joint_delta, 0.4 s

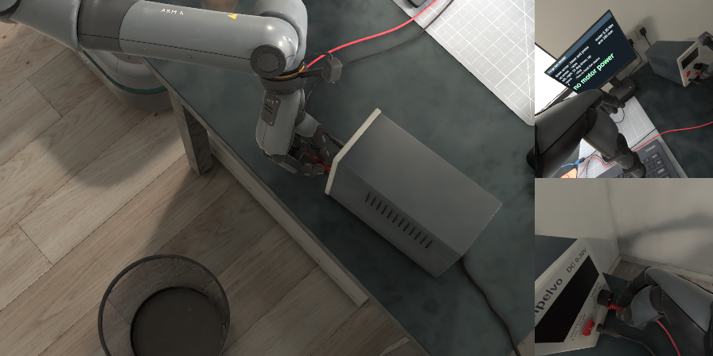R joints 57 41 -53 74 -147 79 -38, 713 -167 32, 55 31 -78, 11 -95 -30, 0, tips 16 38 123, 24 56 124, 6 44 68, -13 40 59. L joints 64 60 -38 100 -120 87 -135, 596 133 240, 0 0 -100, -100 0 0, 96, tips 17 13 122, 29 -106 123, 6 -107 125, -18 -107 121. Torso joints 550. Camera 925 -469 1125, -21 20 -96, 68 73 1

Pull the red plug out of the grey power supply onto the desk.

R491514497530501505509500t503517494i499483493m500500497r500501498 L499501500500500500500500
